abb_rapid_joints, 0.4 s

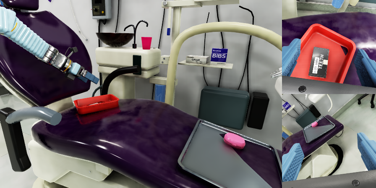R joints 12 -34 -29 129 52 58 100, 336 -357 780, 84 48 -24, 37 -84 -39, 94. L joints 32 12 -37 93 68 37 95, 415 717 640, 74 30 -60, 46 -88 13, 94. Torso joints 180. Camera 390 -187 856, 29 91 -31, 95 -30 2
T_ROB_R: MoveAbsJ [12.5,-34.4,-29.4,129.2,51.7,58.1,99.6], vmax, fine, tool0;
T_ROB_R: g_MoveTo 94.0;
T_ROB_L: MoveAbsJ [31.9,11.9,-36.5,92.6,67.5,36.9,95.3], vmax, fine, tool0;
T_ROB_L: g_MoveTo 93.9;
Set_torso [180.0];

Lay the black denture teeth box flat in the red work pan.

Stop;
